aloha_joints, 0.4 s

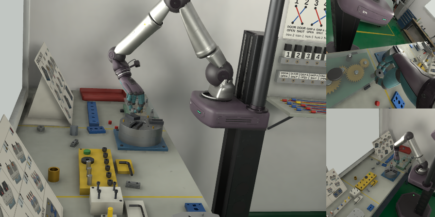R joints 4 38 -21 103 -149 -78 13, 392 -64 78, 0 0 -100, -58 81 0, 21, tips 16 29 123, 24 66 126, 6 65 124, -10 43 56, -22 42 51. Torso joints 705. Base. Camera 741 1627 631, -26 -92 -30, -97 23 11
[0.061, 0.667, -0.366, 1.798, -2.601, -1.359, 0.232, 0.22, 0.016, 0.029, 0.123, 0.024, 0.066, 0.126, 0.006, 0.065, 0.124, -0.010, 0.043, 0.056, -0.022, 0.042, 0.051, 0.705, 0.000, 0.000, 0.000]

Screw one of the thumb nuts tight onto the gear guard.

[0.062, 0.675, -0.365, 1.797, -2.598, -1.353, 0.229, 0.07, 0.017, 0.043, 0.119, 0.023, 0.059, 0.124, 0.006, 0.059, 0.122, -0.011, 0.043, 0.056, -0.021, 0.041, 0.052, 0.705, 0.000, 0.000, 0.000]
